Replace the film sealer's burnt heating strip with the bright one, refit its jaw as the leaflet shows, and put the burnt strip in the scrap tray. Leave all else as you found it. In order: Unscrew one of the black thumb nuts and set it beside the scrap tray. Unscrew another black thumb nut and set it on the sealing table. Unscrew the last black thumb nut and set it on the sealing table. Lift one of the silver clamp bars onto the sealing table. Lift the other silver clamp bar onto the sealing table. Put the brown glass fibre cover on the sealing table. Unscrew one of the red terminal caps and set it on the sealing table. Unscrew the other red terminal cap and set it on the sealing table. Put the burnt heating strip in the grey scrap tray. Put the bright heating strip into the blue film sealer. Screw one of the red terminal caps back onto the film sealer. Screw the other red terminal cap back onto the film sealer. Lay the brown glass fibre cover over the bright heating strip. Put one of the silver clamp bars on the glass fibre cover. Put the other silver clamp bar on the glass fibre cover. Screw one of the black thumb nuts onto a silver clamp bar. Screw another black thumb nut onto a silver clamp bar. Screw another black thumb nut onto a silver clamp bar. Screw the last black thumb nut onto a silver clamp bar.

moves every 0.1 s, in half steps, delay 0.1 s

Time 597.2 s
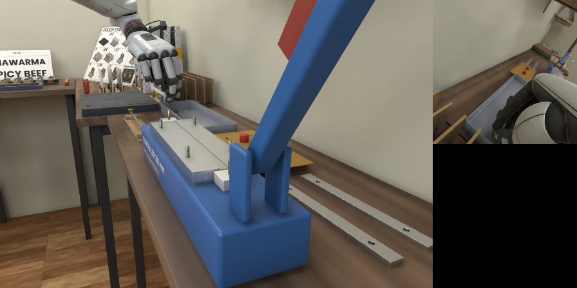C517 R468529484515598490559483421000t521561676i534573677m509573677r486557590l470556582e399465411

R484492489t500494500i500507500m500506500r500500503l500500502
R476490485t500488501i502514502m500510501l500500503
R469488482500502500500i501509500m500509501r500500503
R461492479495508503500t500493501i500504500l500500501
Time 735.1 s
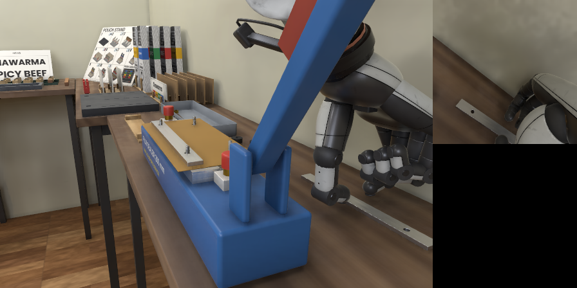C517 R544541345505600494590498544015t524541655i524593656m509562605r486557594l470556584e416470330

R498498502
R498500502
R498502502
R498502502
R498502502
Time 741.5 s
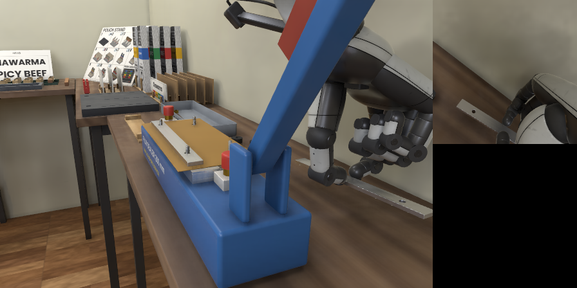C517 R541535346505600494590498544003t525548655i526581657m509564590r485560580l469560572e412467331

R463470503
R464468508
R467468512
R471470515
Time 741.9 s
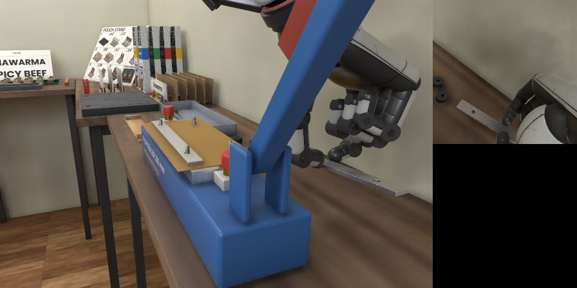C517 R534529347506600494590497543003t525548655i526581657m509564590r485560580l469560572e404464331

R472472519500502502500
R472470521
R472470521
R471472523
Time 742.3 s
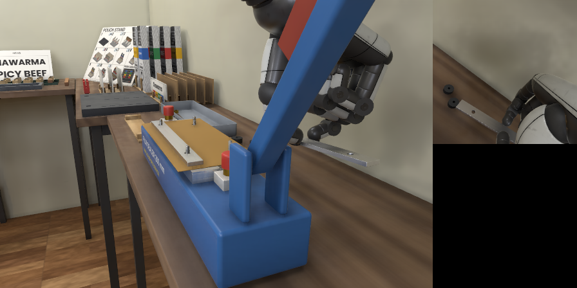C517 R528523350505600494591498542003t525548655i526581657m509564590r485560580l469560572e398462332

R469474523
R467474522500502500500
R466478520
R464482518
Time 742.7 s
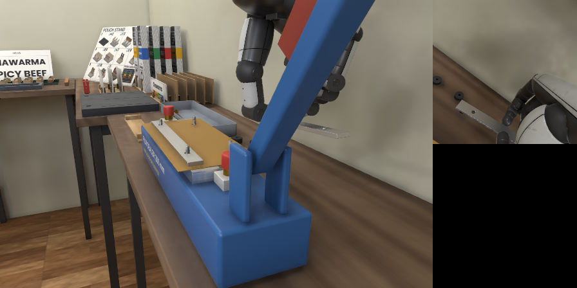C517 R521517355506600494591498541003t525548655i526581657m509564590r485560580l469560572e391460333

R463488515502502502500
R459494515
R457498514
R457498512
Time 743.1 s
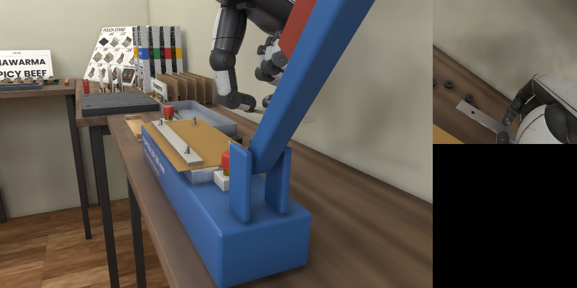C517 R514515359505600494592498540003t525548655i526581657m509564590r485560580l469560572e383458333

R457496512500502500500
R455498510
R454502506502500502500
R457508500
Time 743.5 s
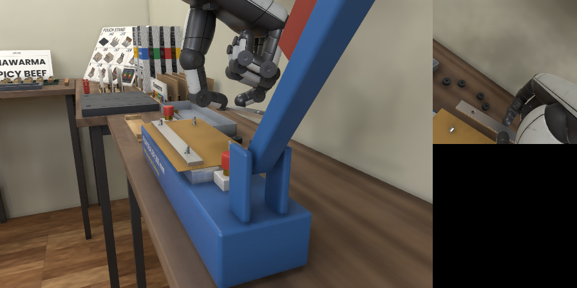C517 R504515362506600494592497539003t525548655i526581657m509564590r485560580l469560572e374458333

R468514496502500502500
R480518496
R492518499
R498512500
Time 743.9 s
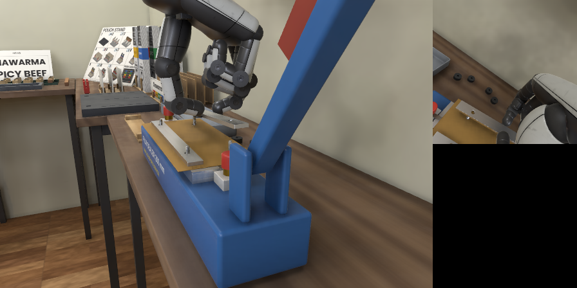C517 R497518362505600495592497539003t525548655i526581657m509564590r485560580l469560572e367458332

R498506500
hold
R500498500
hold
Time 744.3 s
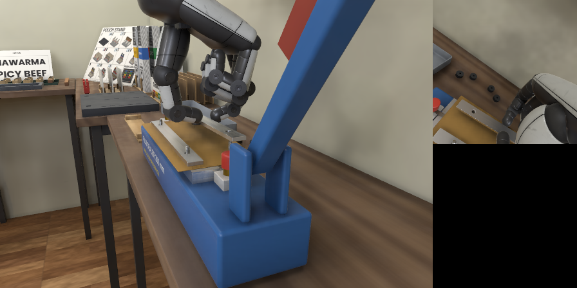C517 R497520362504600495592498539003t525548655i526581657m509564590r485560580l469560572e367458332

hold
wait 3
R500500498
hold
Rt501506498i501494496m500500499r500501499
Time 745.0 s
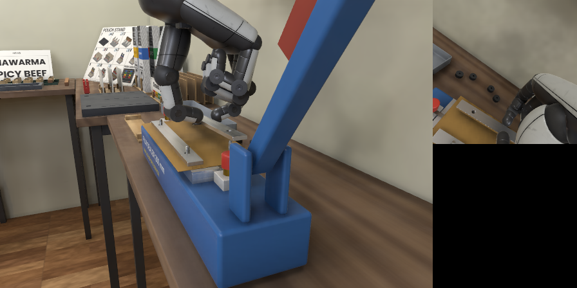C517 R497520362504600495592498539003t525548655i526581657m509564590r485560580l469560572e368458332

hold
hold
R500500500502500500500
hold
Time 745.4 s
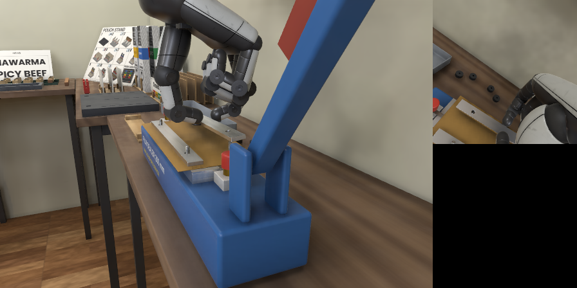C517 R497520362504600495592498539004t525547655i526580656m509564589r486561579l469560572e368458332

R502498500502500500500
R502498500502500500500
hold
R500502500
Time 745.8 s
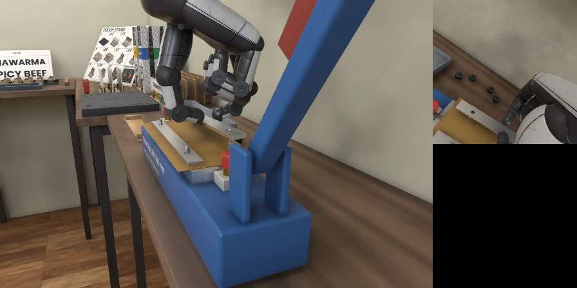C517 R497520362504600497592498539004t525547655i526580656m509564589r486561579l469560572e368458332

R498504500
R498504500
R500502500
hold
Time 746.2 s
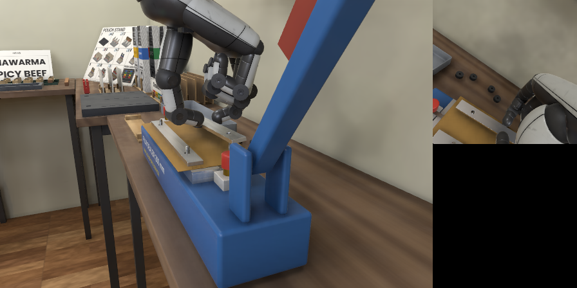C517 R497521362504600497592498539004t525547655i526580656m509564589r486561579l469560572e368458332

R500500500
hold
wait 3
Rt501507497i501495498
R500500500
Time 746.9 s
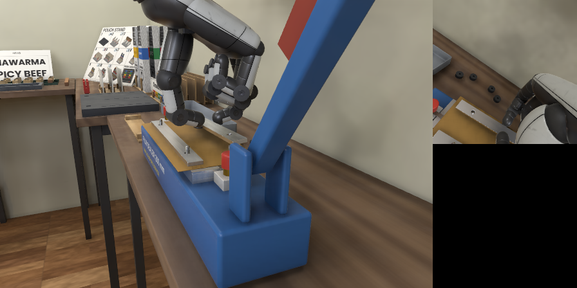C517 R497521362504600497592498539004t525547655i526580656m509564589r486561579l469560572e368458332

R500502500
hold
R498502500
R500502500
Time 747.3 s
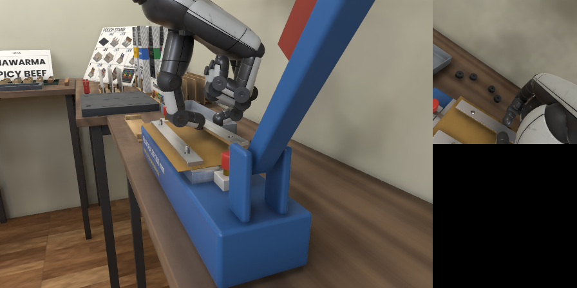C517 R498522362504600497592498539003t525547655i526580656m509564589r486561579l469560572e369458332

R500502500
R500502500
R500498500
hold
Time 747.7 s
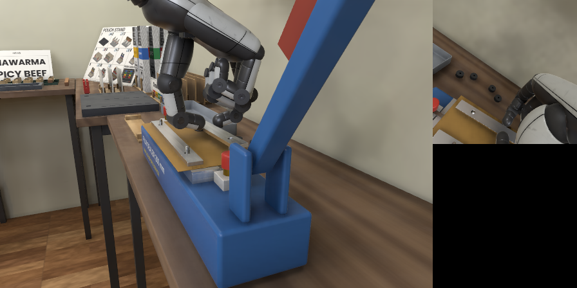C517 R498522362504600497592498539003t525547655i526580656m509564589r486561579l469560572e369458332

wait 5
R498500498
hold
R498502498
R498504500
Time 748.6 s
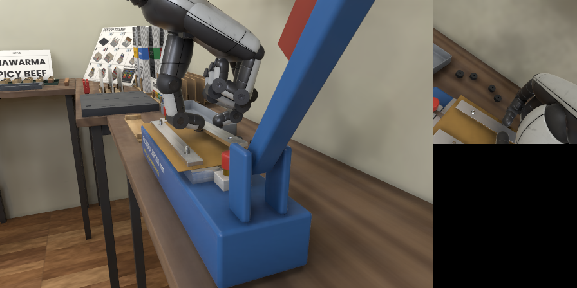C517 R498522362504600497592498539003t525547655i526580656m509564589r486561579l469560572e369458332

R498504500
R498502500
R500502498
R500502498
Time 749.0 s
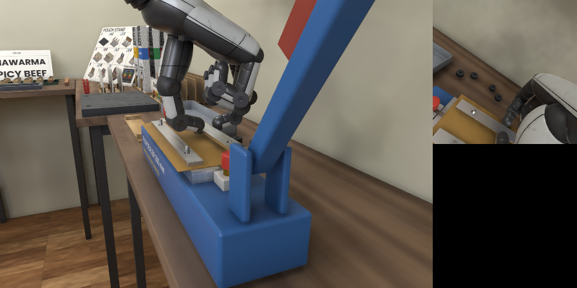C517 R497523362504600497592498539003t525547655i526580656m509564589r486561579l469560572e368458332

R500504500
hold
R498502500
hold
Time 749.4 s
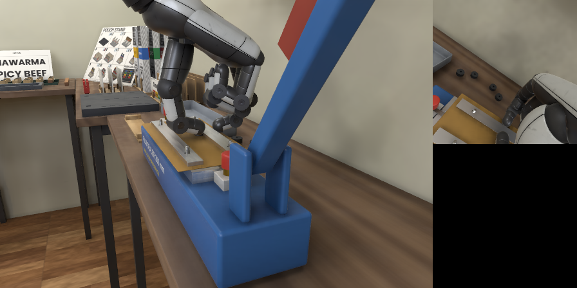C517 R498524362504600497592498539003t525547655i526580656m509564589r486561579l469560572e369458332

hold
Ri500496498
Rt500503499i500498500
Rt500499500i501500500
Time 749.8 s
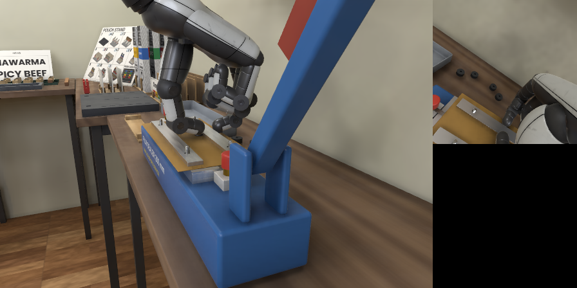C517 R497524362504600497592498539003t525547655i526581656m509564589r486561579l469560572e369458332

Rt500498500i500501500
R500500500t500497500i500502499
Rt500497500i499503500
Rt500494500i499509500m500499507r500499502l500499502
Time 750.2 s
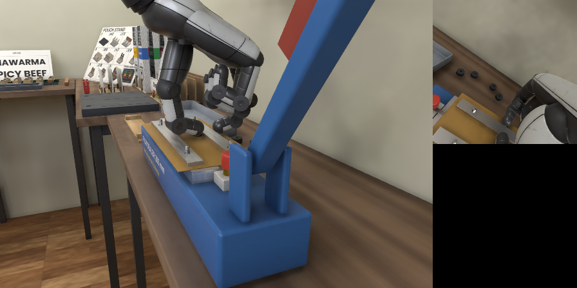C517 R497524362504600497592498539006t525546655i526582656m509564589r486561579l469560572e369458332

Ri499509500m500497510r500497509l501497508
Rt499498499m500498511r500498506l501498505
Rm499500508r500499503l501498507
Rt500501500m499501506r500500503l501499506
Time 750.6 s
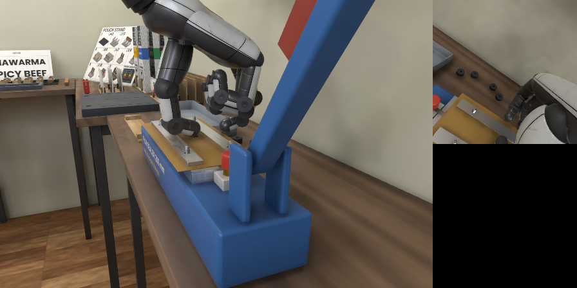C517 R497524362504600497592498539014t525540655i525591656m509561599r486558586l469557578e369458332

hold
Rr500500503
Rr500500503l500500501
Rr500500503
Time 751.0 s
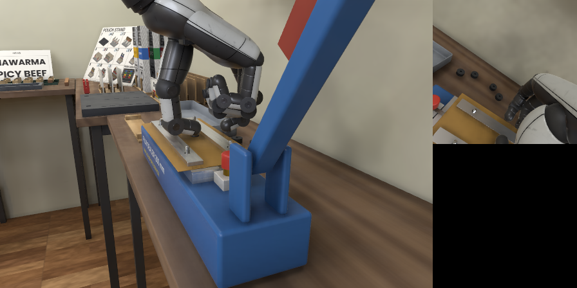C517 R497524362504600497592498539014t525541655i525592656m509562605r486558590l470556584e369458332

hold
R498496500r500499502
R498492500
R500486500
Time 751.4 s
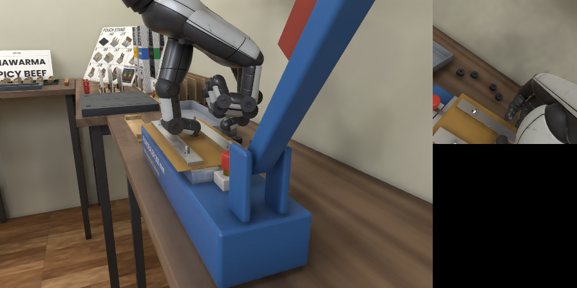C517 R497524362504600497592498539014t525541655i525592656m509562605r486558593l469556584e369458332

R500482500
R502478500498500500500
R504476503
R505474505498500500500
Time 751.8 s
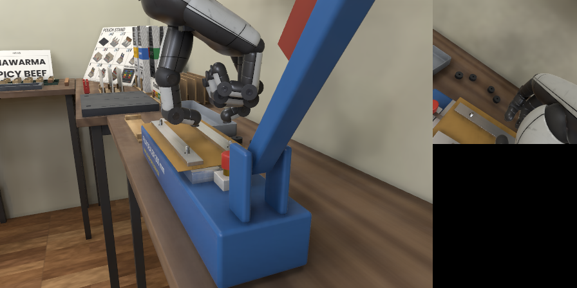C517 R498520362504600496592498539014t525541655i525592656m509562605r486557594l469556584e368458332

R507476507498500500500
R508478510496498499500
R506482509
R505486507
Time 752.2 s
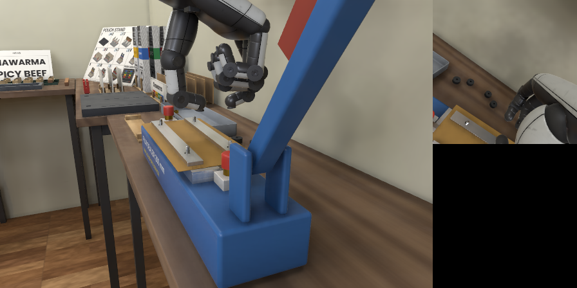C517 R499515364504600494592498540014t525541655i525592656m509562605r486557594l469556584e370458332

R504490503
hold
R500498500
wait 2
R498500500
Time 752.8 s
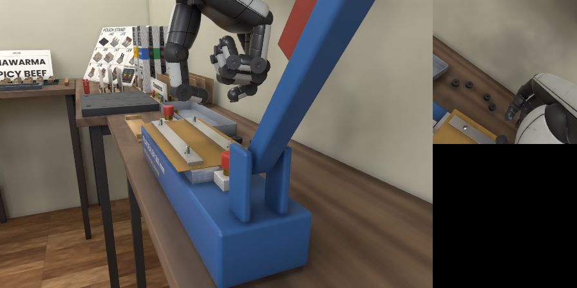C517 R500514365504600494592498540014t525541655i525592656m509562605r486557594l469556584e371458332

Rt500497504i499504506
Rt500485515i497519517
Rt499466521i496539520
Rt500452514i498544511
Rt498461504i500527503
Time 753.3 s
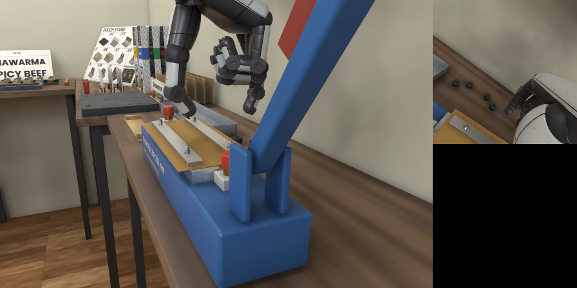C517 R500514365504600494592498540058t524515675i521626678m509562605r486557594l469556584e371458332

Rt497479498i501514498
Ri501506499
hold
Rt500499500
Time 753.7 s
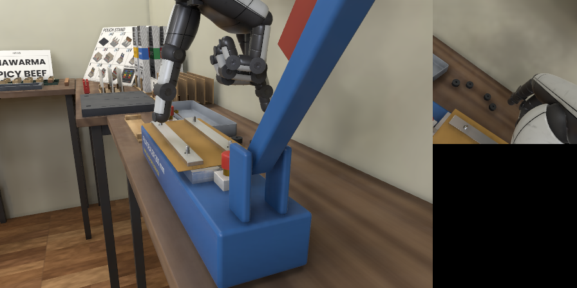C517 R500514365504600494592498540099t521485675i522648676m509562605r486557594l469556584e371458332

hold
hold
R502500500t500511502i500488502
R506500503t500512502i500483502
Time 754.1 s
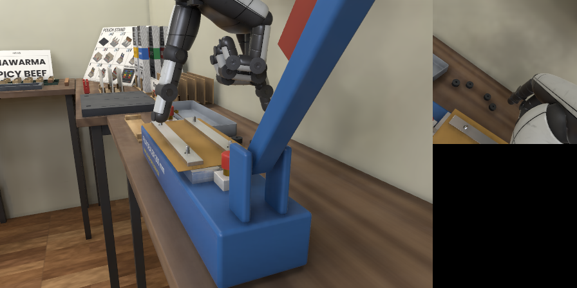C517 R500514365504600494592498540099t521484675i522648676m509562605r486557594l469556584e371458332

R509500506t500511501i500485501
R513498508t500510500i500488500
R517500509t500509500i500488500
R521500510t500510500i500488500
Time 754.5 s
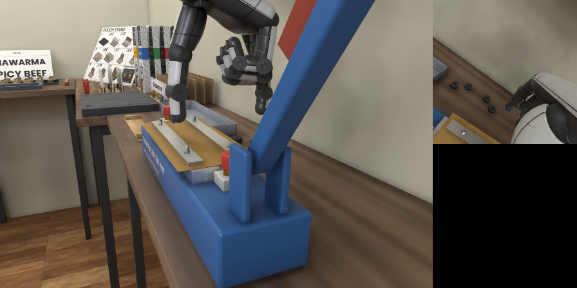C517 R503514366504600494592498540072t522501677i522626678m509562605r486557594l469556584e373458333

R523502510t500510500i500488500
R524498513t500509500i500488500
R522500512t500509500i500488500
R520498512t500509500i500488500
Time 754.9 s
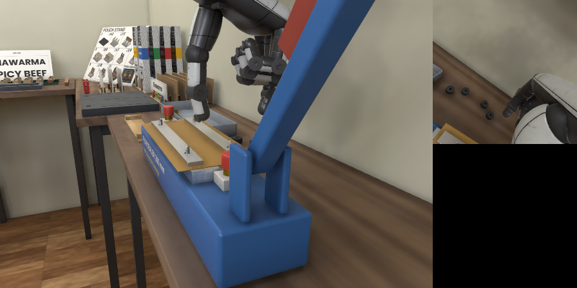C517 R508514369504600494592499540051t522513677i522610678m509562605r486557594l469556584e379458334

R520500514t500509500i500488500
R520498514t499510500i499495500
R516498513t500511500i499495500
R512496510t500512500
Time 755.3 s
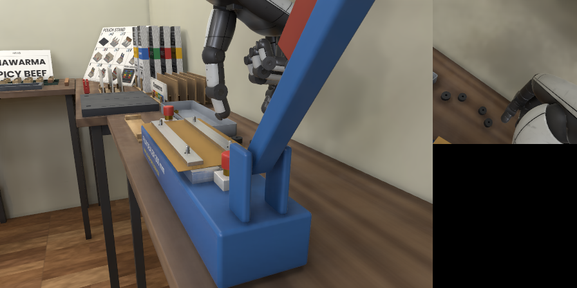C517 R512514372504600494592499540034t521525677i522599678m509562605r486557594l469556584e384459335

R509498506t500504499i500493499
R506500503t501516496i502482495m500500497r500501497l501500498
Rt500504500i500501500m500500501r500500501l501500500
R500498500t501509499i501495499m500500499r500500499l500500499
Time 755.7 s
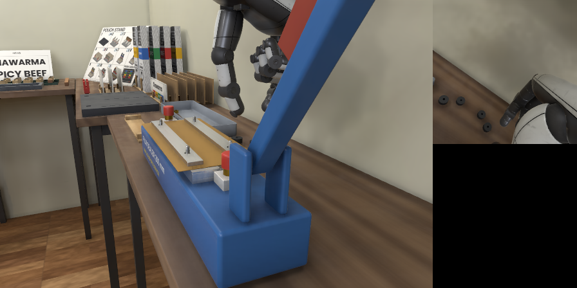C517 R514514374504600494592499540012t522540675i523585676m509562603r486557592l470556583e386459335

Rt499496502i498509502m500500502r500500501l500500501
Ri499506501r500500501
Rr500500501
R502504500
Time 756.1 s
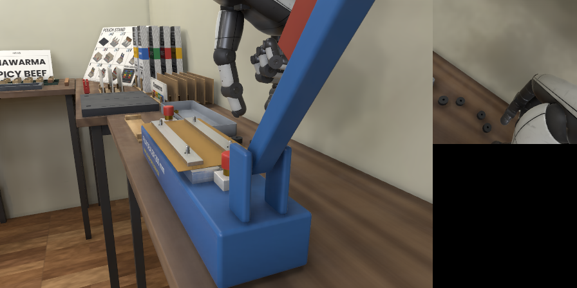C517 R514514374504600494592498540019t521538677i522594678m509562605r486557594l470556584e386459335

R504510501
R508520503
R511526504
R515536507
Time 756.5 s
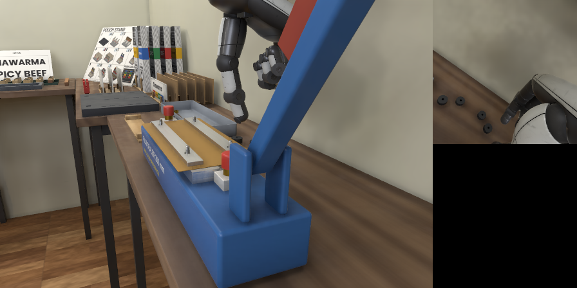C517 R516517374504600494592498540020t521537677i522595678m509562605r486557594l470556584e387459336

R517542507
R519544510
R520540512
R520534514
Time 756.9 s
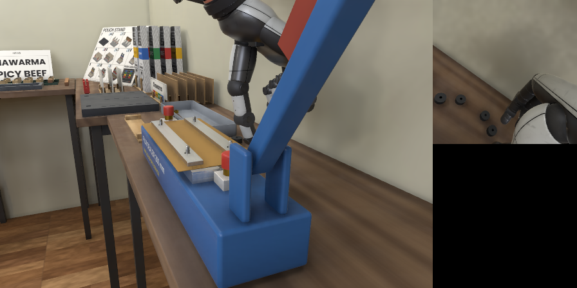C517 R520527376504600494592499540020t521537677i522595678m509562605r486557594l470556584e392460337

R516526511
R509520506
R502516502
R498508500
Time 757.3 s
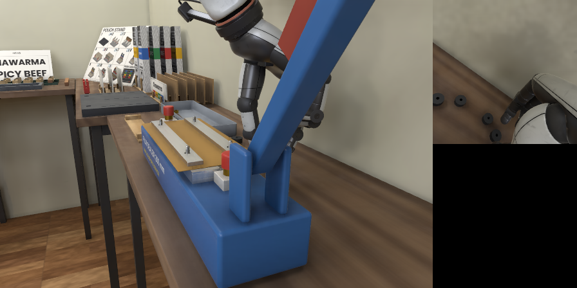C517 R523533378504600494592499540020t521537677i522595678m509562605r486557594l470556584e397461338

hold
hold
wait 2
R498500498
R498504498
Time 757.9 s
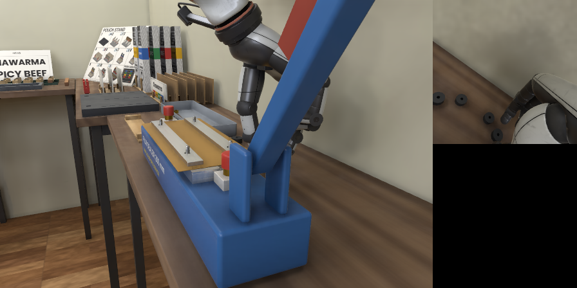C517 R523533378504600494592498540020t521537677i522595678m509562605r486557594l470556584e396461338

R500506498
R501506496
R501504496
R500504498
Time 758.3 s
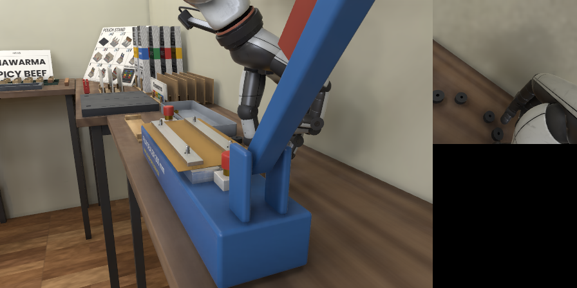C517 R523535378504600494592498540020t521537677i522595678m509562605r486557594l470556584e397462338

R500504500
R498504500
R496502499
R496502499
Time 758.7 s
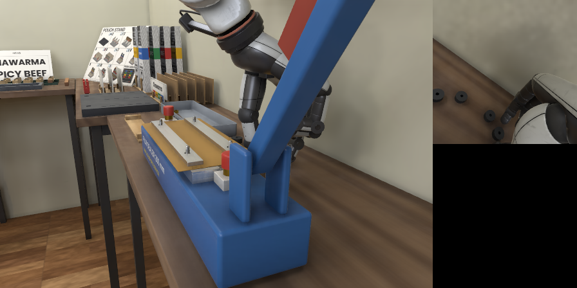C517 R524536378504600494592498540020t521537677i522595678m509562605r486557594l470556584e397462338

hold
R498500500
R498502500
hold
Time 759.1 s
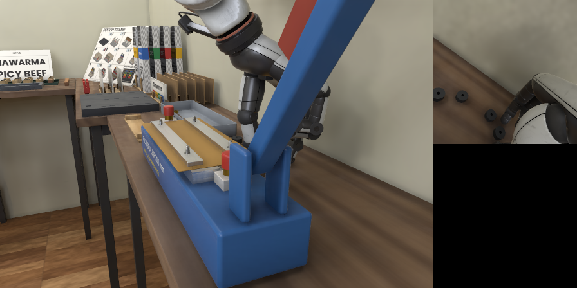C517 R523537378504600494592498540020t521537677i522595678m509562605r486557594l470556584e397462338

R498502500
R500502498
R498498500
R498498500t500500499i499501500
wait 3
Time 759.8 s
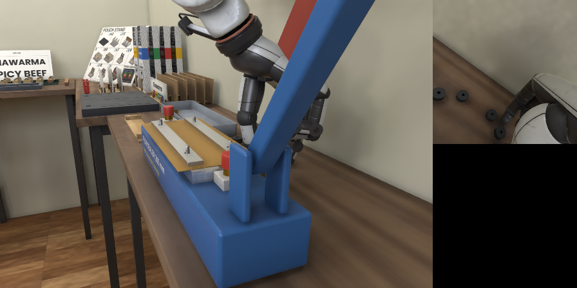C517 R523537378504600494592498540020t521537676i521595678m509562605r486557594l470556584e397462338

hold
Rt500499500
Rt500504500i500495500
hold
Ri500495500
Rt500503501i500495500
Ri500495500
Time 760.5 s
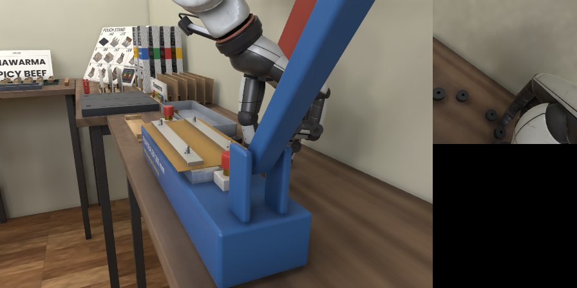C517 R523537378504600494592498540014t521541676i522591678m509562605r486557594l470556584e397462338

Rt500504500i501494500
Rt500506500i501494500
Ri501494500
Rt500501499i500498499
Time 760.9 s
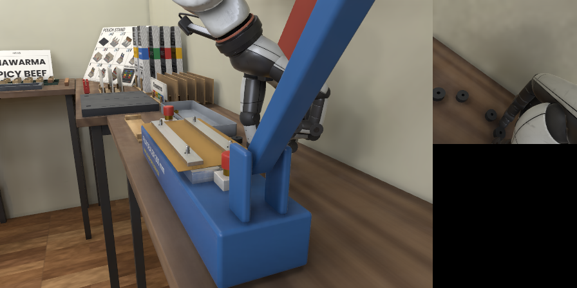C517 R523537378505600494592498540007t522545677i522585679m509562605r486557594l470556584e397462338

Rt500504498i500494498m500500499r500500499l500500499
Rt501509497i501491497m500500495r500500496l500500496
Rt501511497i502490497r500500496l501501496
Rm500500495r500500496l501501496
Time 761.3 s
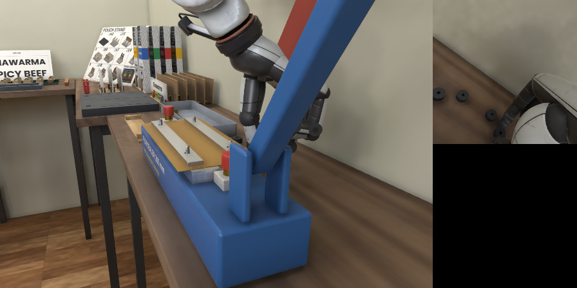C517 R523537378504600494592498540006t522545676i522583678m509562602r486557591l470556582e397462338

Rm500500496r500500496l501501497
Rm500500496r500501496l500501497
Rm500500496r500501496l500501497
Rm500500496r500501496l500501497
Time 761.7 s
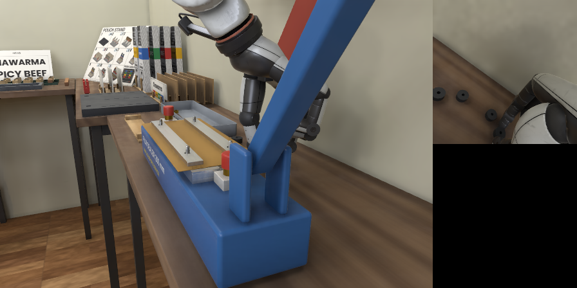C517 R523537378504600494592498540006t522546676i523583678m509562597r486558586l470558577e397462338

Rm500500496r500501496l500501497
Rm500500496r499501496l500501497
R498496500m500501496r499501497
R498492500
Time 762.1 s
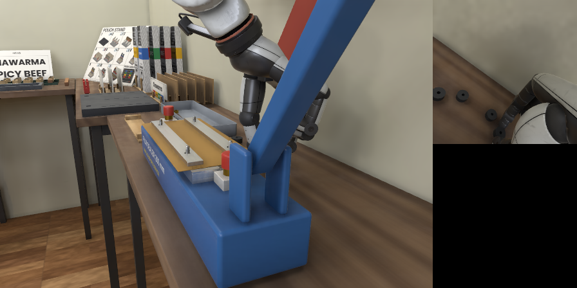C517 R523537378504600494592498540006t522546676i523583678m509562592r486559581l469559573e397462338

R498482500m500501498r500502499
R496474497
R491468492
R488464488500496500500
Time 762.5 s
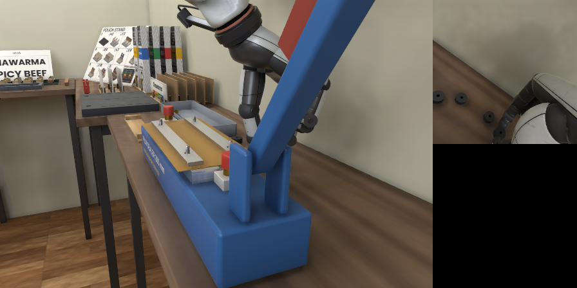C517 R523533378504600494592498540006t522546676i523583678m509564589r486560580l469559573e396461338

R486462485498492498500
R483464483500490500500
R481466482500486500500
R483468481500480500500
